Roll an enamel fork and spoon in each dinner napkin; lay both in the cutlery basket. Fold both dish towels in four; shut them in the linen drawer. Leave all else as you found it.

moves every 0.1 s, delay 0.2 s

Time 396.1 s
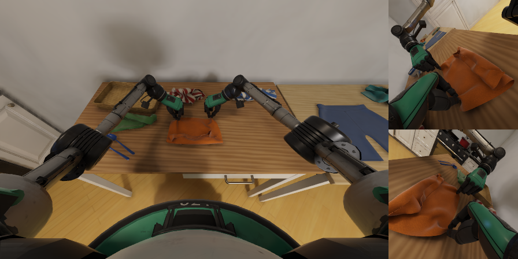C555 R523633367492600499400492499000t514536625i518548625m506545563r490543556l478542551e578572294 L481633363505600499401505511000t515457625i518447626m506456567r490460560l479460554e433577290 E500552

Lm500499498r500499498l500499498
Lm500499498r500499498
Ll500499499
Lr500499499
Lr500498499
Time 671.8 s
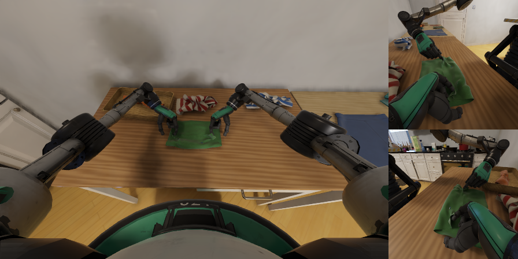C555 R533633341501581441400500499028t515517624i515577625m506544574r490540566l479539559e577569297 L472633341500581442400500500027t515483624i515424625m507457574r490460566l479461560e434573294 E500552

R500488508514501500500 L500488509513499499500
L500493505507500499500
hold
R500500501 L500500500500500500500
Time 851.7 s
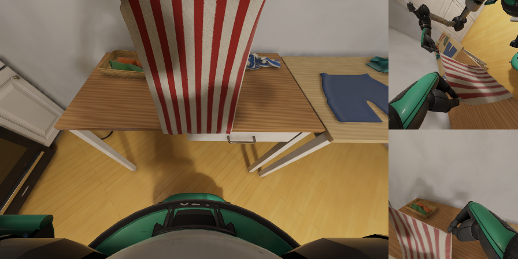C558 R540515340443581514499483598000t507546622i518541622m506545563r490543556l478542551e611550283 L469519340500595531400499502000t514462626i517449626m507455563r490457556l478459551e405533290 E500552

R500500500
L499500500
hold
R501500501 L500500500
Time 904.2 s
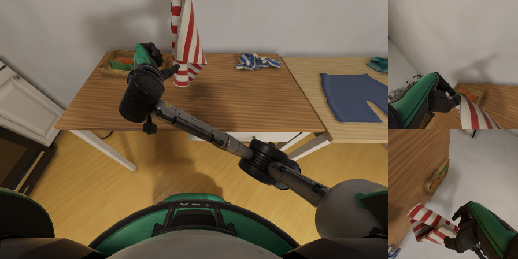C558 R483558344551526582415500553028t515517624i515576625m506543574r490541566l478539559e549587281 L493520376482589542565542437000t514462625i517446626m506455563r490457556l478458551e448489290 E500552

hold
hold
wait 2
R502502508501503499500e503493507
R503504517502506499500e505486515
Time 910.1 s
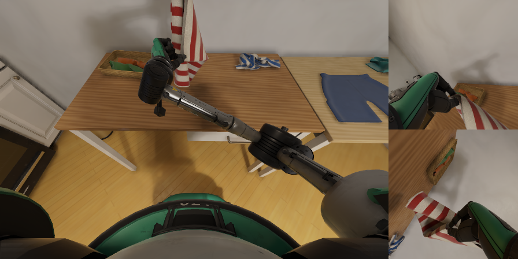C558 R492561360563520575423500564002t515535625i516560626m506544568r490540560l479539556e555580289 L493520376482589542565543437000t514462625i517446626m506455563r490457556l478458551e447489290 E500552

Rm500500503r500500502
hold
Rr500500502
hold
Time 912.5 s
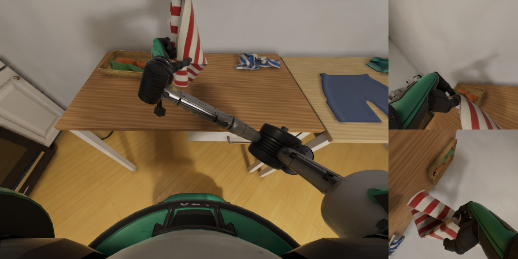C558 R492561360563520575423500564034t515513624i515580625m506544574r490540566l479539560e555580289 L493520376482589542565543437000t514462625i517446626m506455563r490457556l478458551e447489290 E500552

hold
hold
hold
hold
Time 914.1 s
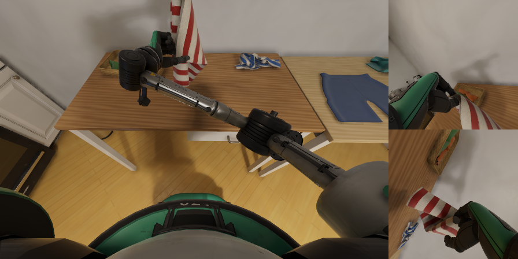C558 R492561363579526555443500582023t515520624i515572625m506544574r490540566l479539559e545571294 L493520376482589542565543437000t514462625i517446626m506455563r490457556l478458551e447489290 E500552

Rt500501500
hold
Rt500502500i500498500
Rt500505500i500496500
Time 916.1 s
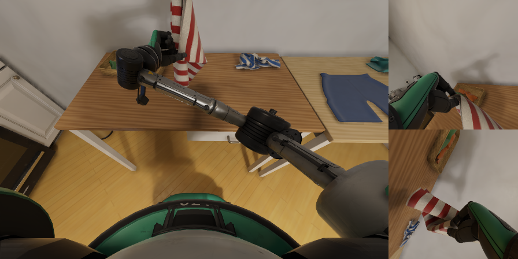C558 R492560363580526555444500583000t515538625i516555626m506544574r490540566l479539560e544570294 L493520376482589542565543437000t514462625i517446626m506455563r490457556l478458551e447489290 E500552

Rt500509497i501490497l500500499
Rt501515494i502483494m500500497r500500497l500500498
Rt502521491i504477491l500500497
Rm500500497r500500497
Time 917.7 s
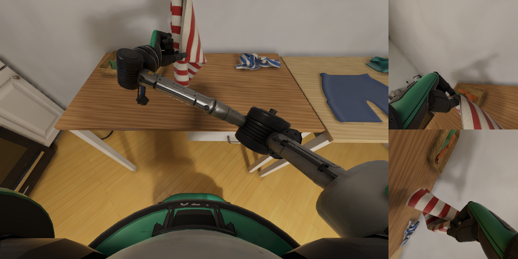C558 R492560363580526555444500583000t515538626i516552626m507545563r490541557l478541551e544570294 L493520376482589542565543437000t514462625i517446626m506455563r490457556l478458551e447489290 E500552

hold
R502498497499497501500e508498503 L500500500499506500500
R504497493497494503500e517496505 L500501500498513500500
R505496490496492504500e521498504 L500501500497517500500
R505496488496491504500 L501501500497518499500
R505496488496492504500 L501501501497518499500
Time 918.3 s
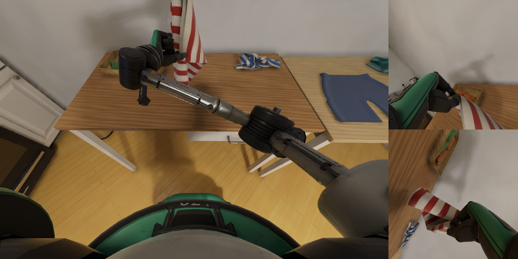C558 R493560362577528557440500580000t515538626i516552626m507545563r490543556l478542551e547570295 L493521376486590542559542431000t514462625i517446626m506455563r490457556l478458551e444489290 E500552

R505496489496492504500 L501501502497518499500
R504496490496492503500 L500501502497518500500
R505496490496492503500 L500501501497518500500
R505496490496492504500 L500502501497518499500e478506496
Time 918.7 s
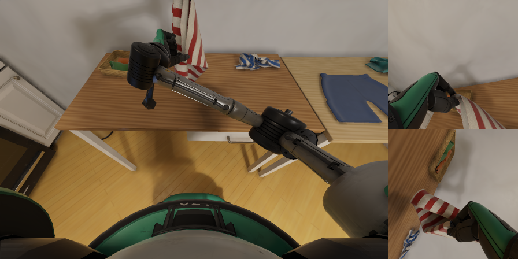C558 R494559357568535565431501572000t515538626i516552626m507545563r490543556l478542551e555572295 L494521376497591540540538417000t514462625i517446626m506455563r490457556l478458551e433490289 E500552

R505496489496492504500 L501502501497518499500
R505496489496492504500 L501502501497518499500
R505495490497492504500 L501502502497518499500
R505496491496492503500 L501502502499517501500
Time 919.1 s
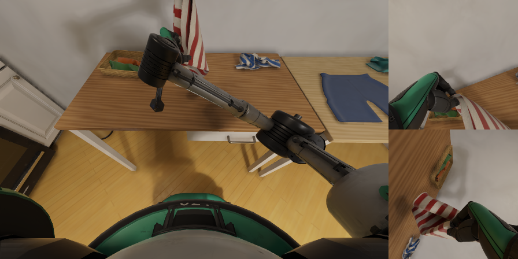C558 R496558353558542570423501563000t515538626i516552626m507545563r490543556l478542551e560574294 L494522377507593536518534408000t515462625i517446626m506455563r490457556l478458551e425492288 E500552

R505495491495493503500 L502502502500516504500
R504493491494493503500e509498500 L504502502502516506500
R504492491494493502500e510494502 L504503502502515506500
R505492492495493502500e511492503 L503503501502515506500
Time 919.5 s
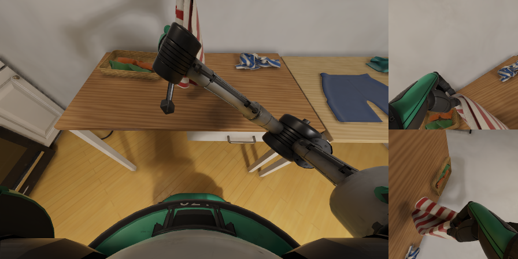C558 R498556349547549573416500554000t515538626i516552626m507545563r490543556l478542551e565576292 L495523377513594531494532405000t515462626i517446626m506455563r490457556l478458551e419496288 E500552

R505492492495493503500e511493503 L503503501502515506500
R505493492494494503500e509496502 L503503502502515506500
R504493492494493503500 L504502502501515506500
R504493492494493502500 L504502501501515505500
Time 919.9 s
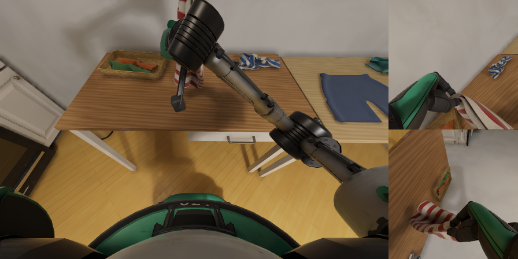C558 R499553346538556574411501545000t515538626i516552626m507545563r490543556l478542551e569574293 L497525378511594531471533410000t515462626i517446626m506455563r490457556l478458551e418499289 E500552

R505493491494493502500 L504504501502515506500
R505493492495494502500 L504503501502515506500
R504493492495494503500 L504503501502515506500e502506504
R504493493494493503500 L504503501502515506500e503505504
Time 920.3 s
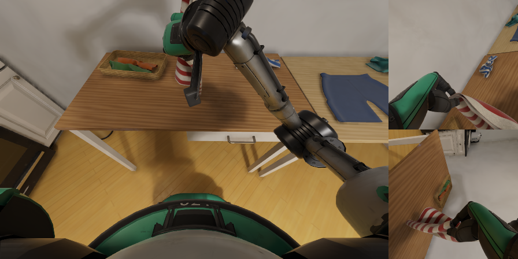C558 R500551343529563572407502536000t515538626i516552626m507545563r490543556l478542551e571573293 L498526379509595531450531419000t515462626i517446626m506455563r490457556l478458551e417502290 E500552

R504493493494493503500 L504504501502515506500
R504492493494493502500 L504504500501516506500
R504490494493494501500 L502504501501516506500
R503489495492494501500 L502504501501516507500
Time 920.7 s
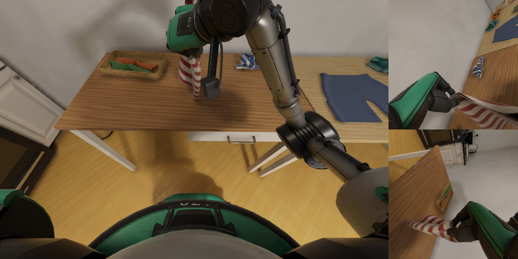C558 R502548340519570569404500527000t515538626i516552626m507545563r490543556l478542551e572573293 L500528379507595531431528433000t516462626i517446626m506455563r490457556l478458551e419505292 E500552

R502489495492494501500e499489507 L502505501501516507500
R501489494492494501500e505484508 L502505501500516507500
R502488494492494501500e509480509 L502505501500516507500
R502488495491494501500e510480508 L503505501501516507500
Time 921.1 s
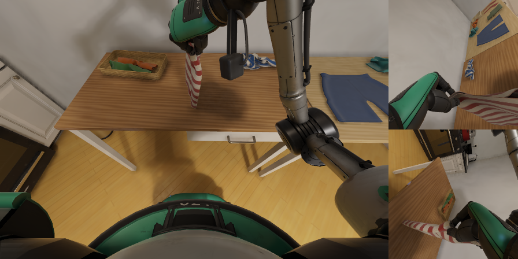C558 R503545337512577563402501518000t515538626i516552626m507545563r490543556l478542551e571571295 L501529380506595531415521451000t516462626i517446626m506455563r490457556l478458551e421509295 E500552

R501488495491494501500e509480508 L503504501501516507500
R501488495492494501500e510480506 L502504501501516507500
R502489495492494501500e511482505 L502504501501516507500
R503489495492494502500e511482504 L502504501501516507500
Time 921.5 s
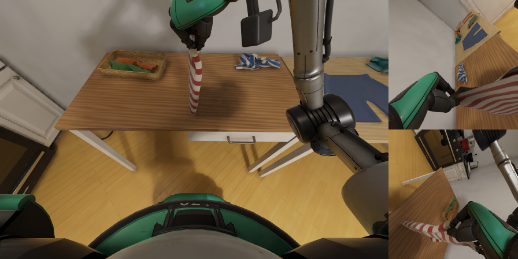C558 R503540335506584554400502509000t515538626i516552626m507545563r490543556l478542551e575563298 L502532380503595531405512472000t516462626i517446626m506455563r490457556l478458551e427511298 E500552

R502489494492494502500e510482504 L502505501500516507500
R501492495494496501500e506487502 L501503501500511505500
R500496497
L499499502501500501500
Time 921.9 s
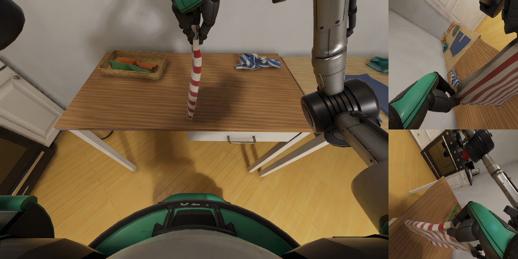C558 R504536332501590545400500501000t515538626i516552626m507545563r490543556l478542551e579555300 L503533380501595531400503495000t517462626i517446626m506455563r490457556l478458551e435512301 E500552

hold
L499500502
hold
L499500501
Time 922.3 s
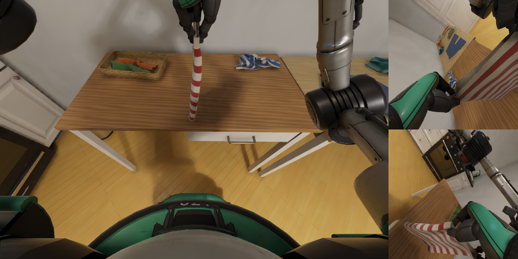C558 R504535332500591542400500499000t515538626i516552626m507545563r490543556l478542551e580554301 L503534380500595531400500500000t517462626i517446626m506455563r490457556l478458551e438512301 E500552

R499498496498500500500e502497501 L498499496499499500500
R499498495497500500500e503493501 L498499491497499500500
R499498496497500500500 L499499493
hold
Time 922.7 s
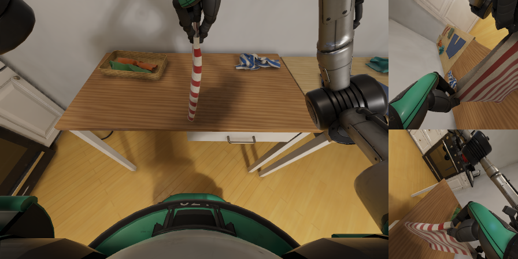C558 R504535332500591541400500499000t515538626i516552626m507545563r490543556l478542551e580553300 L503534380500595530400500499000t517462626i517446626m506455563r490457556l478458551e437512301 E500552

R500500500500500500500
L499500500
hold
hold
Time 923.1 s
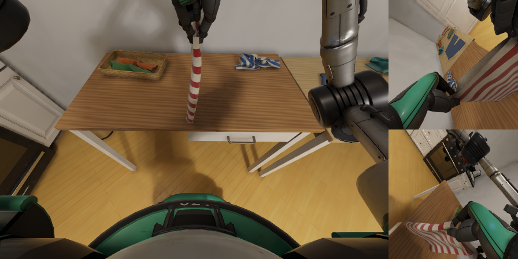C558 R504535331500592539400500499000t515538626i516552626m507545563r490543556l478542551e581552301 L503534378500596528400500499000t517462626i517446626m506455563r490457556l478458551e436512301 E500552

R500499499
B500495500
B500487500
B499478500
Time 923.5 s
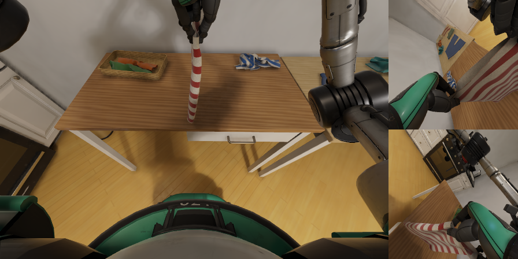C558 R504535331500592539400500499000t515538626i516552626m507545563r490543556l478542551e581552301 L502534378500596528400500499000t517462626i517446626m506455563r490457556l478458551e435512301 E500552

B499470499
B500462499
B500454500
B500448500
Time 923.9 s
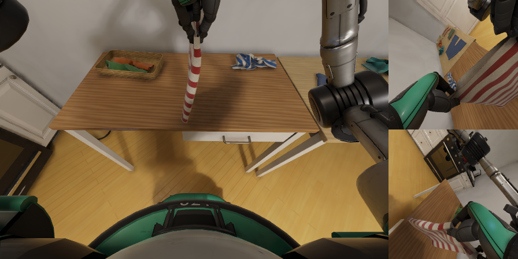C558 R504535331500592539400500499000t515538626i516552626m507545563r490543556l478542551e581552301 L502534378500596528400501499000t517462626i517446626m506455563r490457556l478458551e436512301 E500552

L502500500 B499444499
B499440499
B499437499
B500435499
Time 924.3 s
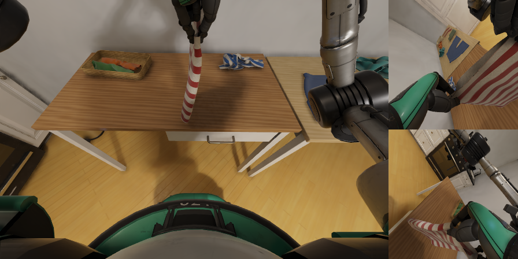C558 R504535331500592539400500499000t515538626i516552626m507545563r490543556l478542551e581552301 L503534378500596528400500499000t517462626i517446626m506455563r490457556l478458551e436512301 E500552

B500436499
B500437500
B499440499
B499444499
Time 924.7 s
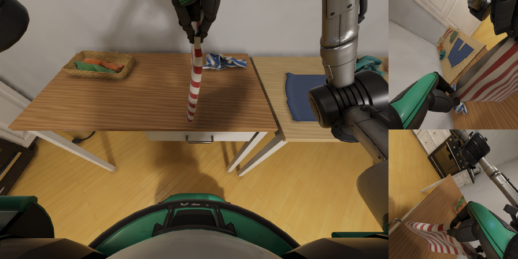C558 R504535331500592539400500499000t515538626i516552626m507545563r490543556l478542551e580552301 L503534378500596528400500499000t517462626i517446626m506455563r490457556l478458551e435512301 E500552

B500449499
B500455500
B500462500
B500470500
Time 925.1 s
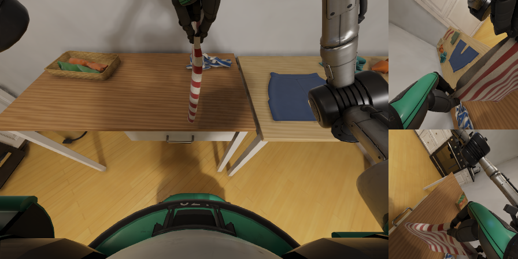C558 R504535331500592539400500499000t515538626i516552626m507545563r490543556l478542551e580552301 L503534378500596528400500499000t517462626i517446626m506455563r490457556l478458551e435512301 E500552

B500479499
B499488499
hold
hold
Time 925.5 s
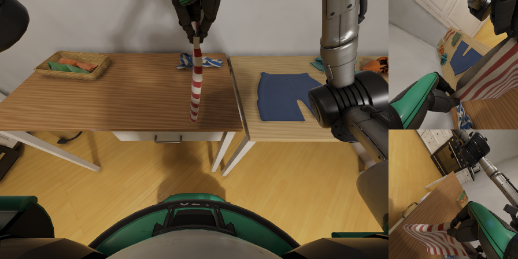C558 R504535331499592539400500499000t515538626i516552626m507545563r490543556l478542551e580552301 L502534378499596528400500499000t517462626i517446626m506455563r490457556l478458551e434512301 E500552

hold
hold
hold
hold
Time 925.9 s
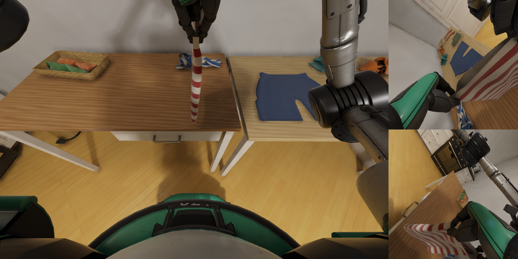C558 R504535331500592539400500499000t515538626i516552626m507545563r490543556l478542551e581552301 L503534378500596528400500499000t517462626i517446626m506455563r490457556l478458551e436512301 E500552

hold
hold
hold
hold
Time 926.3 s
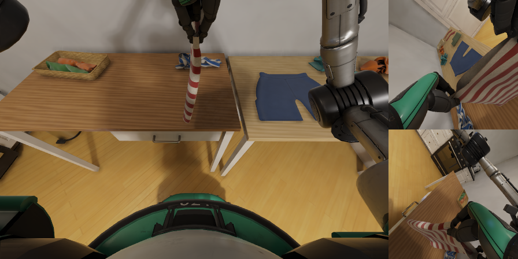C558 R504535331500592539400500499000t515538626i516552626m507545563r490543556l478542551e580552301 L503534378500596528400500499000t517462626i517446626m506455563r490457556l478458551e435512301 E500552

hold
hold
hold
hold
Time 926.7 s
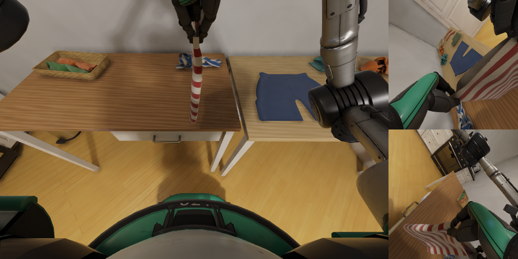C558 R504535331500592539400500499000t515538626i516552626m507545563r490543556l478542551e581552301 L503534378500596528400500499000t517462626i517446626m506455563r490457556l478458551e435512301 E500552

hold
hold
hold
hold
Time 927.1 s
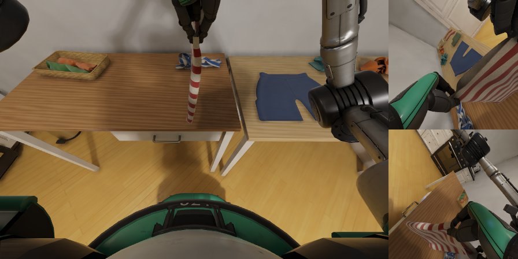C558 R504535331500592539400500499000t515538626i516552626m507545563r490543556l478542551e581552301 L503534378500596528400500499000t517462626i517446626m506455563r490457556l478458551e435512301 E500552

hold
hold
hold
hold
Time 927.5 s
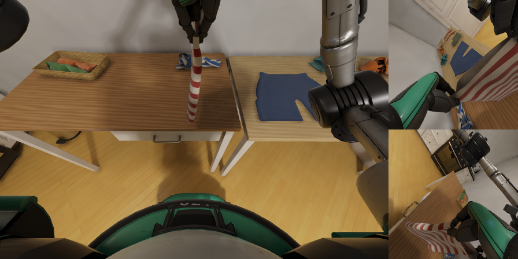C558 R504535331500592539400500499000t515538626i516552626m507545563r490543556l478542551e581552301 L503534378500596528400500499000t517462626i517446626m506455563r490457556l478458551e435512301 E500552

hold
hold
hold
hold
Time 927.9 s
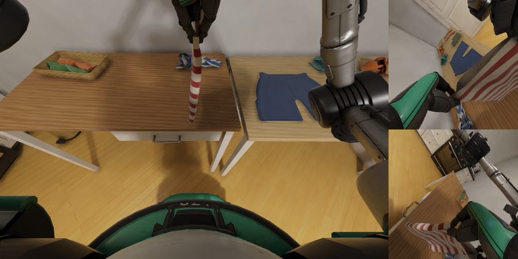C558 R504535331500592539400500499000t515538626i516552626m507545563r490543556l478542551e581552301 L503534378500596528400500499000t517462626i517446626m506455563r490457556l478458551e435512301 E500552

hold
hold
hold
hold
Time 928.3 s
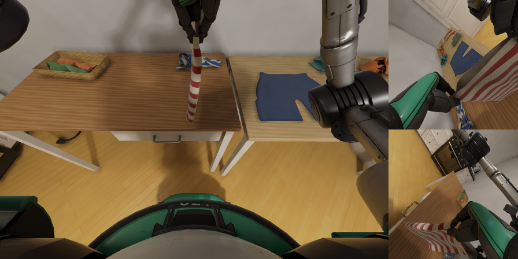C558 R504535331500592539400500499000t515538626i516552626m507545563r490543556l478542551e581552301 L503534378500596528400500499000t517462626i517446626m506455563r490457556l478458551e435512301 E500552

hold
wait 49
R487503497 L487503498
R473506494 L473507495499500500500
R466508493501499500500 L464510494498500500500
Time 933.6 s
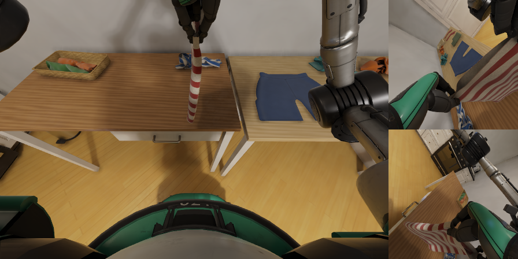C558 R504535331500592539400500499000t515538626i516552626m507545563r490543556l478542551e581552301 L503534378500596528400500499000t517462626i517446626m506455563r490457556l478458551e435512301 E500552

R466509493 L464509494
R468509493 L467509495498499500500
R469508493e485495504 L470509495e477504492
R472508494501499500500e492491504 L474509496498500500500
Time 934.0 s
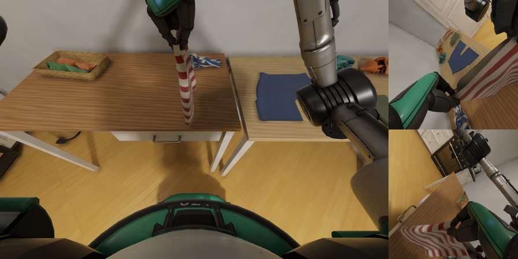C558 R492538329500592540400500499000t515538626i516552626m507545563r490543556l478542551e574552302 L491538376500596527400500499000t517462626i517446626m506455563r490457556l478458551e425515298 E500552

R477509494e494493503 L478509496498500500500
R486511495501499501500 L486510497
R495511497500499502500 L494511498499499502500
R503512498500499502500 L503512499
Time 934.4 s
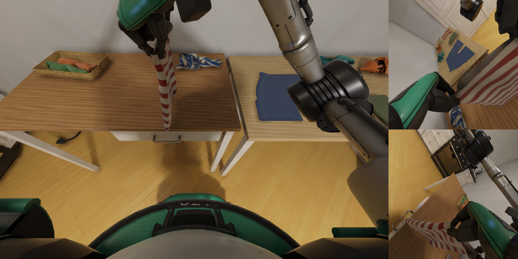C558 R481542326500592540400501498000t515538626i516552626m507545563r490543556l478542551e569549304 L479541374500597524400500498000t517462626i517446626m506455563r490457556l478458551e416517295 E500552

R507512499500499502500 L508512500500500502500
R509513499500499502500 L509512500501500502500
R509513499500499502500 L509511500
R508512499500499502500 L509512500500499502500
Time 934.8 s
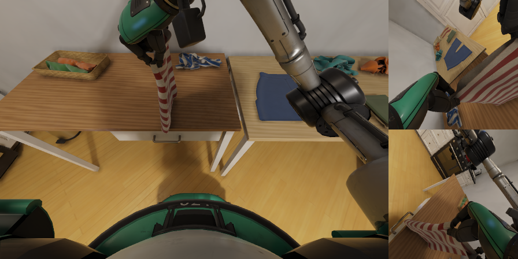C558 R480547326497591541400499497000t515538626i516552626m507545563r490543556l478542551e571553303 L479546373498597523400498497000t517462626i517446626m506455563r490457556l478458551e415519295 E500552

R509512499500500502500 L510512501
R512512499500500502500 L512512501500500502500
R514512500500499501500 L514511501
R515511500500499501500 L515511500500500501500e508500504
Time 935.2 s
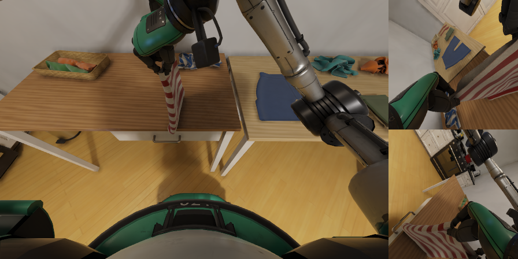C558 R484552326494591541400496496000t515538626i516552626m507545563r490543556l478542551e576558300 L483551373495597524400495496000t517462626i517446626m506455563r490457556l478458551e416520296 E500552

R515511499500499501500 L515511499500499501500e507499503
R515511499 L515511498500499502500
R515511499500499501500 L516510499
R516512500500500502500 L516511500501500501500
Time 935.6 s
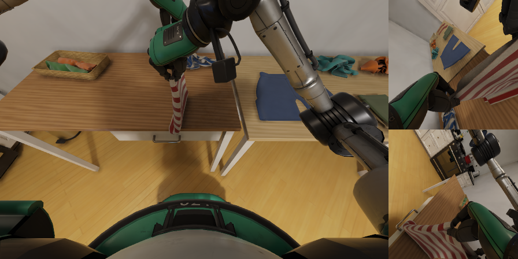C558 R489557326492591541400494495000t515538626i516552626m507545563r490543556l478542551e583563296 L488556373493597523400493496000t517462626i517446626m506455563r490457556l478458551e419521298 E500552

R517511501 L516511500500500501500
R517511500499499501500 L516512500500500502500
R516512500499499501500 L516511501
R516513500 L516512501
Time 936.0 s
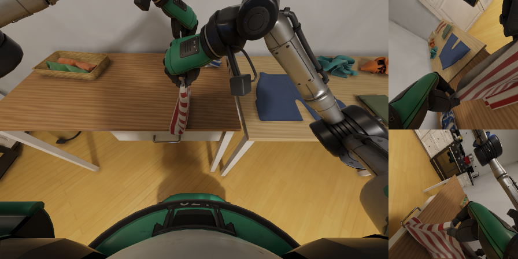C558 R496562326490591541401492495000t515538626i516552626m507545563r490543556l478542551e590566291 L495561373491597523400492496000t517462626i517446626m506455563r490457556l478458551e423522300 E500552

R517514500 L516513501
R517514500 L516514501
R517515500 L517515500
R517516500 L517515500e511504503
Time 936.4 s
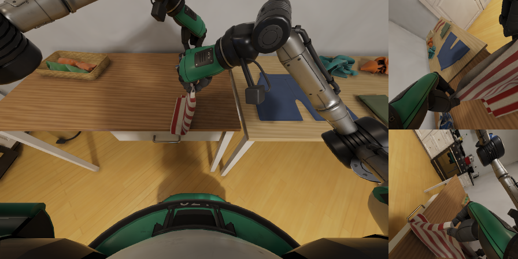C558 R502567326489591540401490494000t515538626i516552626m507545563r490543556l478542551e597569285 L501566374489597523401490495000t517462626i517446626m506455563r490457556l478458551e428524301 E500552

R517516500 L517516500e512502503
R517515499 L517516500
R517514499 L518516499
R517514499 L518516499
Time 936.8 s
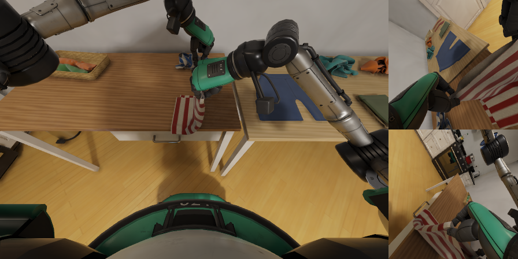C558 R509574327489591540401491494000t515538626i516552626m507545563r490543556l478542551e604571278 L508573374489597523401490496000t517462626i517446626m506455563r490457556l478458551e433526303 E500552

R516514499 L517514500
R510508499 L511509500
hold
hold
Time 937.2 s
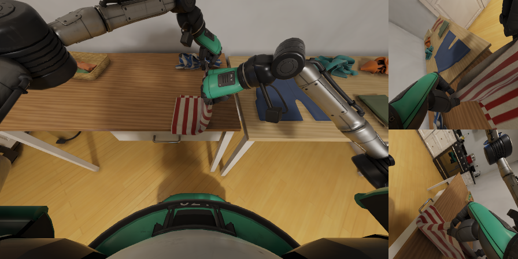C558 R516580326489591540401491494000t515538626i516552626m507545563r490543556l478542551e610571270 L516579374489597523401490496000t517462626i517446626m506455563r490457556l478458551e439529304 E500552

R499500500
hold
hold
hold
